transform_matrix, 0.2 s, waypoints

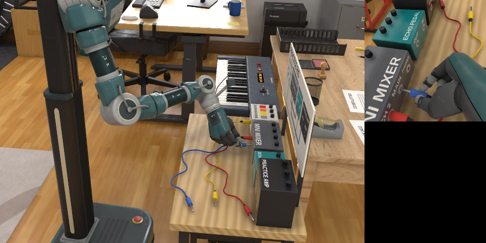R 538 -56 42, 64 19 -75, 5 -98 -21, 0, tips 15 36 124, 16 58 125, 7 45 63, -10 43 56, -22 41 51. Base. Camera 553 -1352 832, -14 86 -49, 98 17 2
matrix: 0.770 0.049 0.636 0.538 -0.096 -0.977 0.192 -0.056 0.630 -0.209 -0.748 0.042; gripper: 0.000; thumb: 0.015 0.036 0.124; index: 0.016 0.058 0.125; middle: 0.007 0.045 0.063; ring: -0.010 0.043 0.056; little: -0.022 0.041 0.051
base: 0.000 0.000 0.000

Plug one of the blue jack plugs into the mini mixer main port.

matrix: 0.769 0.049 0.637 0.539 -0.097 -0.977 0.192 -0.056 0.632 -0.209 -0.746 0.041; gripper: 0.002; thumb: 0.016 0.035 0.124; index: 0.016 0.060 0.125; middle: 0.007 0.044 0.064; ring: -0.010 0.042 0.056; little: -0.022 0.041 0.052
